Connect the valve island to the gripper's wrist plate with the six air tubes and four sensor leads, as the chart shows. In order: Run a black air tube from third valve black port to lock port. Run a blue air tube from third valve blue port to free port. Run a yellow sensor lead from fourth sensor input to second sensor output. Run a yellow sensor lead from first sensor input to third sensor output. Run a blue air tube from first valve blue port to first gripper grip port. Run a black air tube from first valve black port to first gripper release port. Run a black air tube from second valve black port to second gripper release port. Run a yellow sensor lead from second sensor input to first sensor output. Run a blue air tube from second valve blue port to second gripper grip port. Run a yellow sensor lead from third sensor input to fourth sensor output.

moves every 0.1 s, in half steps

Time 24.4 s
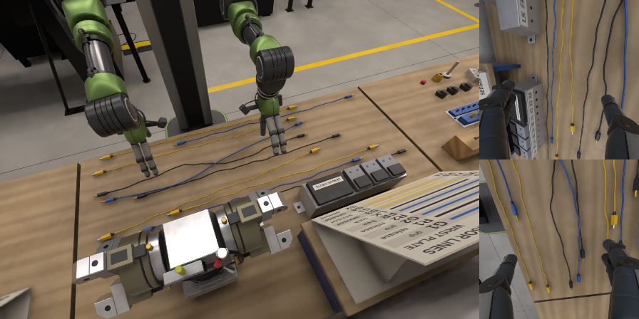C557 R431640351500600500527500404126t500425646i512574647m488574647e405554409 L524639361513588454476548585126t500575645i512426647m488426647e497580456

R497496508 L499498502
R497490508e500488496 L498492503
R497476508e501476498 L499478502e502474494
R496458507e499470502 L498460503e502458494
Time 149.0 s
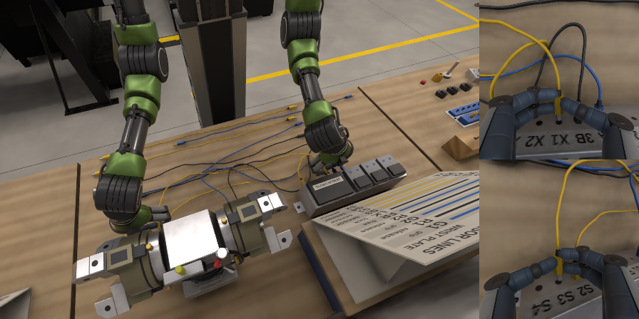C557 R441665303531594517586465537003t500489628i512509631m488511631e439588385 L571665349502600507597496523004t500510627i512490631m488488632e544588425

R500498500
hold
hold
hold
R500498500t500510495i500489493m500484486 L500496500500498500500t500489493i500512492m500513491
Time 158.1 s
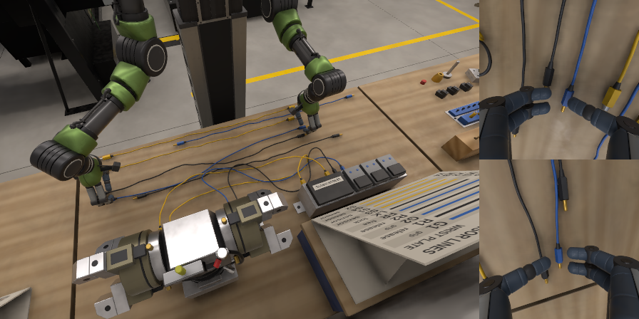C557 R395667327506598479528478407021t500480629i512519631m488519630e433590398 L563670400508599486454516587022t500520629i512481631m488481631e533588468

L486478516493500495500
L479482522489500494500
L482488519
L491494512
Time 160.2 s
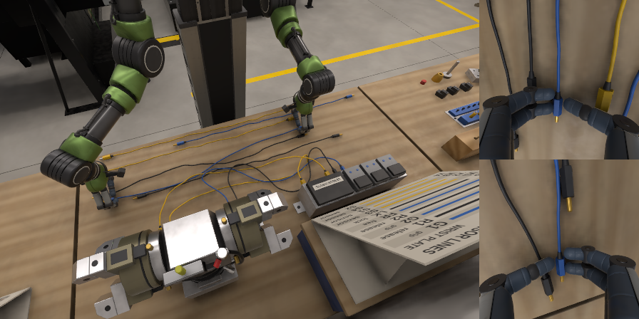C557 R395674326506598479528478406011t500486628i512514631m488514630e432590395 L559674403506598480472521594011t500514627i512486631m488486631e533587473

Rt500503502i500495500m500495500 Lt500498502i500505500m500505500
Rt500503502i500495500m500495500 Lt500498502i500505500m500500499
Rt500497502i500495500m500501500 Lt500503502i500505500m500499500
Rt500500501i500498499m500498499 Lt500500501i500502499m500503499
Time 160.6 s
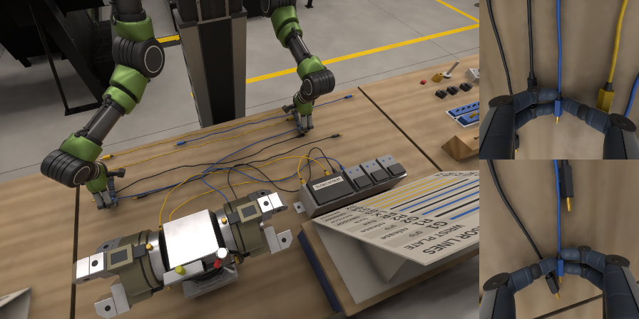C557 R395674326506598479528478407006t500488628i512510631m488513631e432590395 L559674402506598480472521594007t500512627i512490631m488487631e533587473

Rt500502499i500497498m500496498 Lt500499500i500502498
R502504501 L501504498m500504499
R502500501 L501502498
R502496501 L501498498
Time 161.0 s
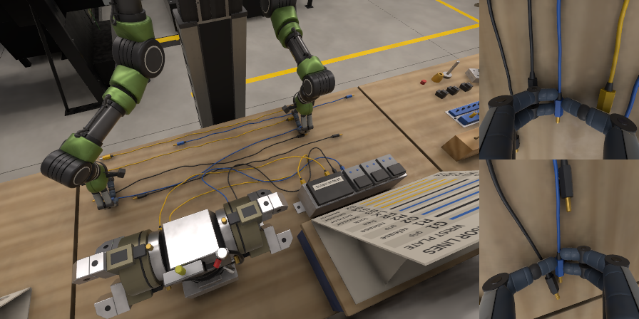C557 R396674326506598479528478407005t500488628i512510631m488512630e432590395 L560674402507598480472521594006t500512627i512490630m488488630e533587473

R502492501 L501492498
R501488503 L500488500
R500482504 L499482502
R500480504 L498480506m500503499
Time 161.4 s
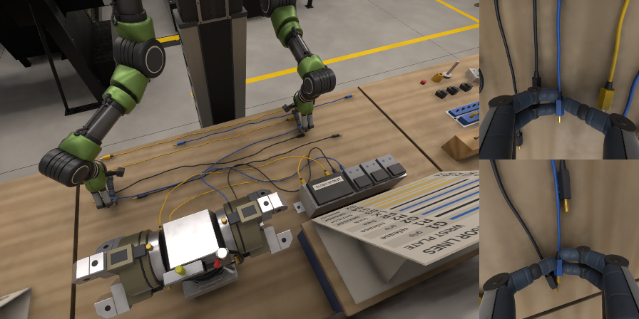C557 R396672326506598479528478406004t500489628i512509630m488511630e433590396 L559672402507598480472521594005t500512628i512490630m488489630e533587473

R500478504t500503499i500498499 L498480506t500498499i500502499
R500482504i500497498m500497498 L499484504t500497499i500503499
Rt500504498m500496498 L499490502t500496498m500504498
Rt500504498i500496498 Li500503499
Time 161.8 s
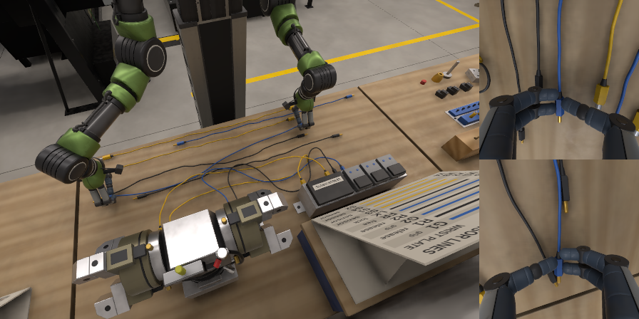C557 R396669326506598479528478407003t500489628i512509630m488511630e433590397 L559669402507598480472521594004t500511628i512491630m488490631e532587475

R499498502t500505498m500495498 L501498503t500495498i500504498m500505497
Ri500495497m500494497 Li500505498
Rt500505497 Lt500495498m500506497
Rt500506497i500494497m500493496 Lt500495497i500506497m500507496
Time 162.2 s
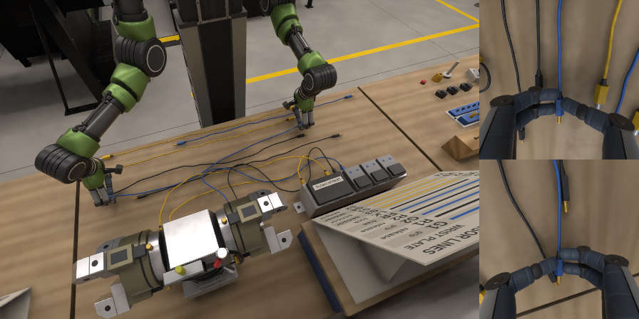C557 R396669326506598479528478407002t500490627i512509630m488511631e433590397 L559669402507598480472521594003t500510628i512491630m488490631e532586475

R502496501i500493497 L502498501t500494497
R513484500500494500500 L508486496500506500500t500493497i500507496m500508496
R525470501500484500500t500507497i500492496m500491495 L517470489500516500500
R544454501500472500500 L530452483498528499500
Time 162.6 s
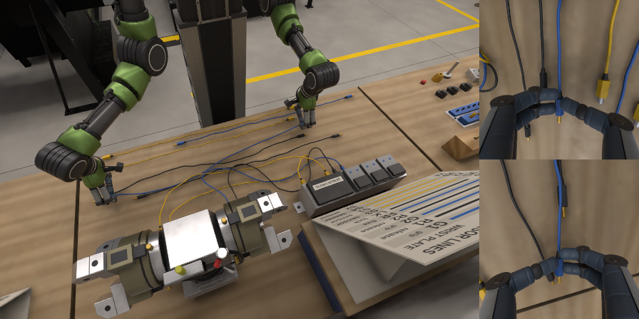C557 R398666326507598480533478408002t500491627i512509631m488511631e434590398 L561666401505598479477521595002t500510627i512491631m488490631e532587474

R561442503502460501500t500508496i500491495 L543442477498538499500t500493496i500508495m500509494
R578434503503450499500t500508495i500491494m500490494 L554436469496548499500t500492495i500509494m500510493
R590432506503442499500 L563434464495556496500
R596438506503436499500 L567440463500562496500t500491495i500510494m500511493
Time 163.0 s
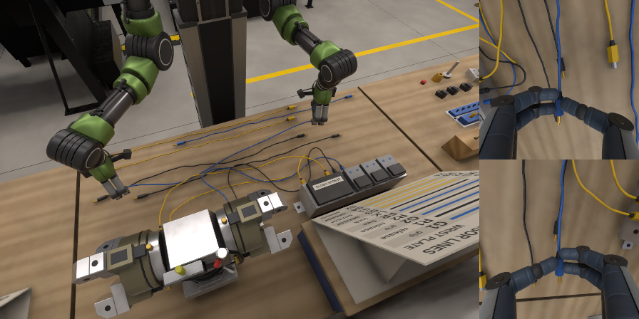C557 R412655327513598484560480422002t500491627i512509631m488511631e437591404 L570655395499597476506524597002t500510627i512491631m488490631e532588469

R599448505502434501500t500509495i500490493m500489493 L567446463503562497500
R600458505504434501500 L567458463509562499500i500511493m500512492
R601466503504434501500 L567466463510560502500
R602476502504434500500 L567476463510560502500
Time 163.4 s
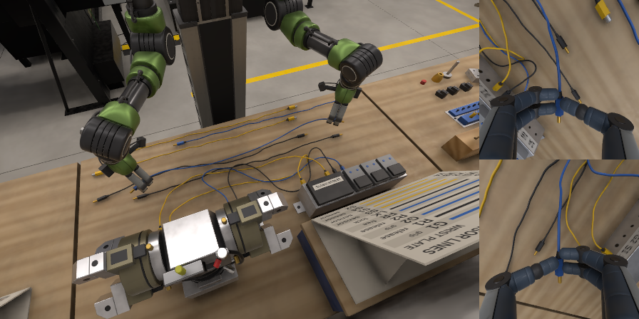C557 R430648327516598493586482452001t500491627i512509631m488511631e439591409 L582648388491598482542520589002t500510627i512491631m488490631e536590459

R601484499503434499500 L567484463508560501500
R602494495502434501500 L565494462505560498500
R602504495502434501500 L565504462503562497500
R606516490502434501500 L566514460501562496500
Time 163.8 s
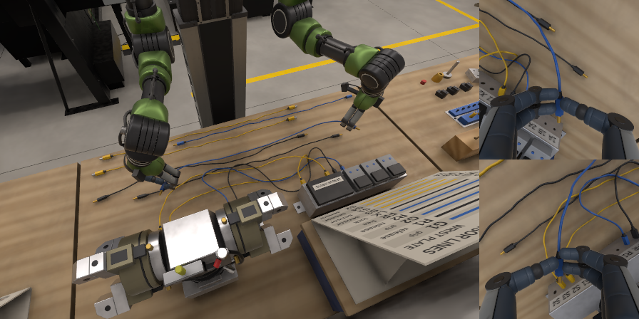C557 R448647327516599501598484490001t500491627i512509631m488511631e439591409 L594647381486598490571517568002t500510627i512491631m488490631e541591449

R606528486502434501500i500489492m500488492 L567526459501562496500
R608544478500434500500 L569544451501560498500
R609560472500436500500 L567560446501558498500
R593568468500448500500 L557566449501548498500
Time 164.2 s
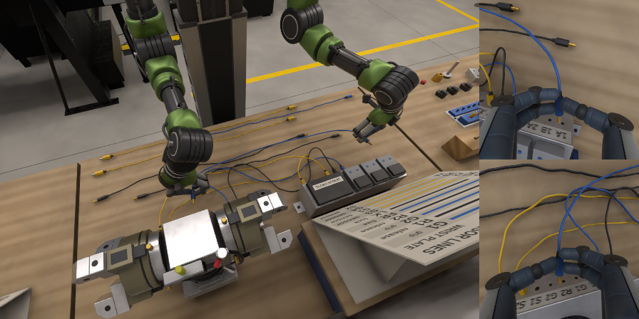C557 R467656323513599509595485529001t500491627i512509631m488511631e441591403 L606656373484599497591516538002t500510627i512491631m488490631e548590439

R570566466500464500500 L543564454501536498500
R543552471498480499500 L527552467499522497500
R522536480499490497500 L515538478
R509520488 L506522489
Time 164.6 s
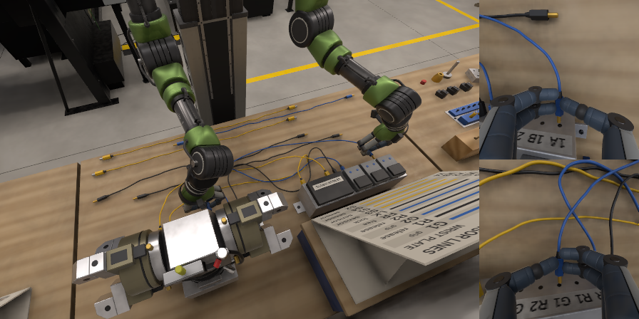C557 R475665318512599511590485541001t500491627i512509631m488511631e446590395 L611665367484599500595516526002t500510627i512491631m488490631e553589432

R502510494499498497500 L502510494
R501504496 L500502496
R501502496 L500500496
R501500496 Lt500491496i500512492m500513491
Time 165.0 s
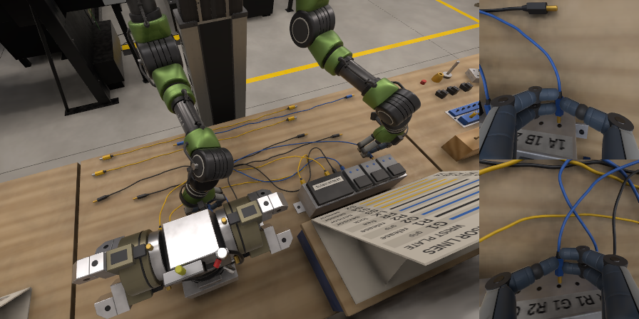C557 R476666317512599510590484542001t500491627i512509631m488511631e446589394 L612666366484599499595515526002t500510627i512491631m488490631e554589431

L501500498
hold
hold
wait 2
L499498502500502500500
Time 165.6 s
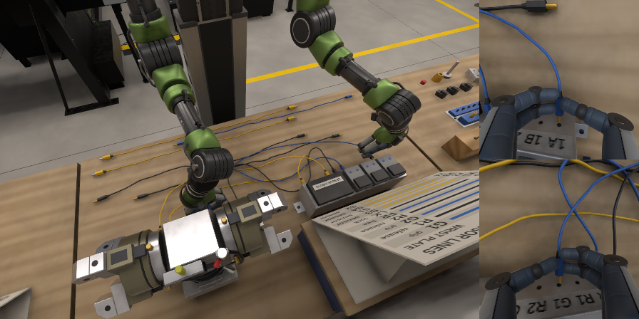C557 R476666317513599510590484542001t500491627i512509631m488511631e446589394 L612666366484599499595515526002t500510627i512491631m488490631e555588430

R500498500501500503500 L498496499500500500500
R499496497505502504500t500508496m500487491 L499496497503498499500
R500496496507504505500 L500496496
R500498496 L501496496
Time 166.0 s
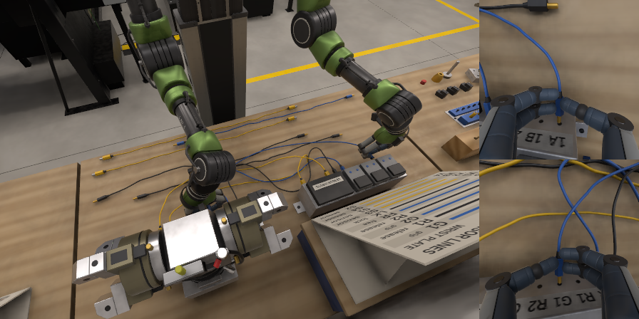C557 R476665316511599513591485540001t500491628i512509631m488511631e447589392 L612665365485599500595515526002t500510627i512491631m488490631e555588430

R500498494 L502498494502500501500
R501498492 L503498493
R503498493 L503498491
R503500493 L503498493t500492497i500512491
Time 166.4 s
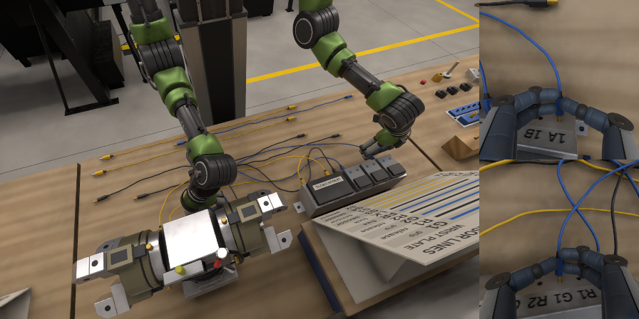C557 R476665315510599513591485539001t500491628i512509631m488510631e448588390 L613665364484599501595515527002t500510628i512491631m488490631e556588428

R503498493 L501498492
R500498494
hold
hold
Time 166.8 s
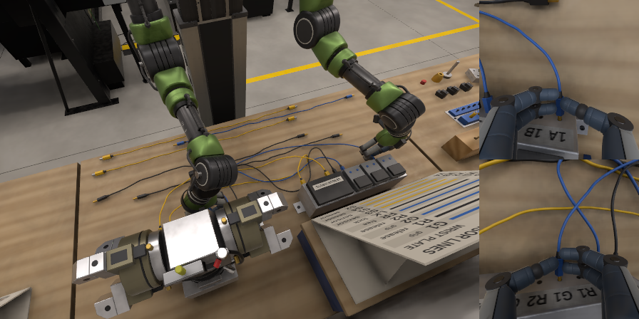C557 R477665314510599513591485539001t500491628i512509631m488511631e449588389 L613665363484599501595515527002t500510628i512491631m488490631e557587427

R505498487t500510496i500487491m500486490 L505496487t500490495i500513490m500514490
R506496477t500511494i500486490m500485489 L508496478t500489494i500514490m500515489
R509496469 L511496470i500514489
R509496469 L511496470
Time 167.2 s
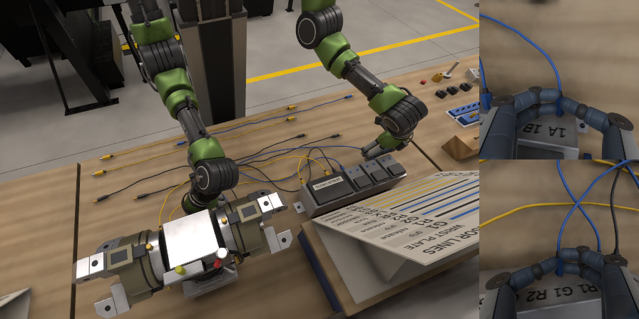C557 R477666312510599514591485539001t500491628i512509631m488510631e450587386 L613666361484599501595515527002t500510628i512491631m488490631e558587425

R509494469 L511494470
L509494476
Rt500513490i500488492m500487491 Lt500486490i500512492m500513491
hold
hold
